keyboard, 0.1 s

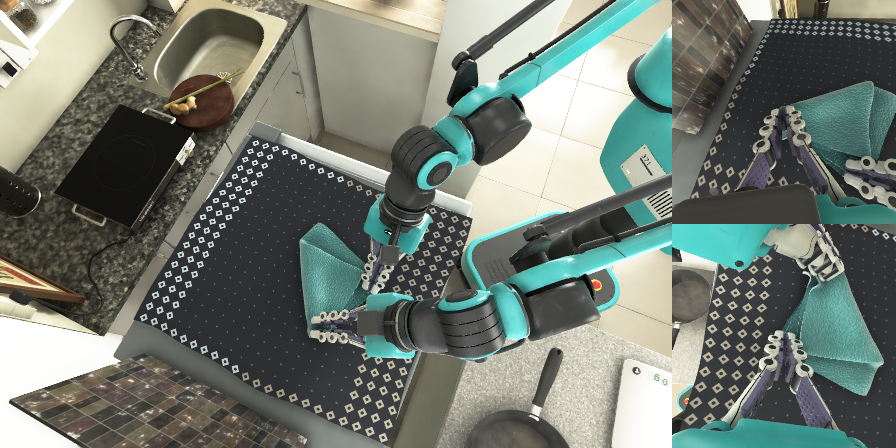R 22 709 170, -25 87 -43, -87 0 50, 3. L -62 685 90, -74 67 8, 5 -6 100, 7. Camera 2041, -6 93 36, 100 6 0

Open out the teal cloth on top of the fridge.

R> z4 L> a3 f1 s4 j1 x1
